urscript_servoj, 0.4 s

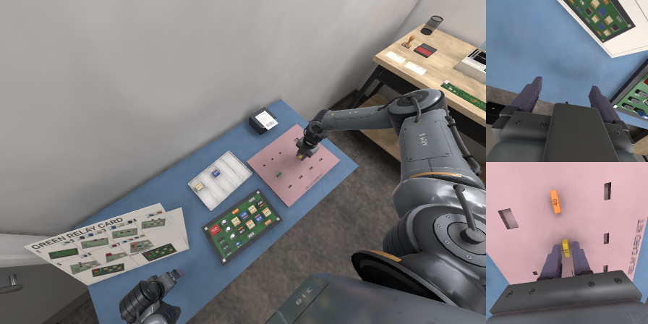R joints 70 68 -121 77 -40 3 11, 365 -555 899, 0 0 -100, -100 -2 0, 24. L joints -27 5 -5 125 14 -98 2, 276 250 960, 0 0 -100, 17 -99 0, 94. Torso joints 626. Base. Camera 209 -38 1738, 34 -27 -90, -61 -79 0
servoj([1.2199, 1.1846, -2.1098, 1.3395, -0.6998, 0.0492, 0.1923]) # right
rq_move(190) # right
servoj([-0.4665, 0.0811, -0.0832, 2.1731, 0.2502, -1.7053, 0.0304]) # left
rq_move(0) # left
set_torso([0.626])
set_base([0.000, 0.000, 0.0000])

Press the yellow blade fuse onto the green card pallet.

servoj([1.1865, 1.1594, -2.1081, 1.3105, -0.6670, 0.0488, 0.1983]) # right
